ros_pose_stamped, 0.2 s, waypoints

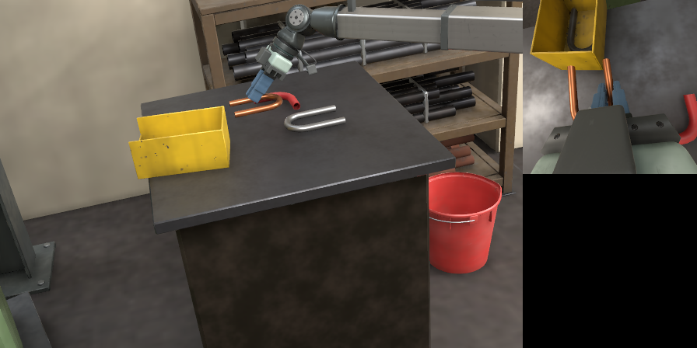R 1080 182 853, 46 48 -75, 72 -69 0, 15. Camera 129 1426 1490, 54 -69 -48, -83 -55 -13
pose: {position: {x: 1.0800, y: 0.1819, z: 0.8532}, orientation: {x: -0.860, y: -0.365, z: -0.327, w: 0.140}}
gripper: {position: 0.0145}

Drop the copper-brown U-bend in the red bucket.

pose: {position: {x: 1.0802, y: 0.1821, z: 0.8548}, orientation: {x: -0.860, y: -0.365, z: -0.328, w: 0.141}}
gripper: {position: 0.0015}
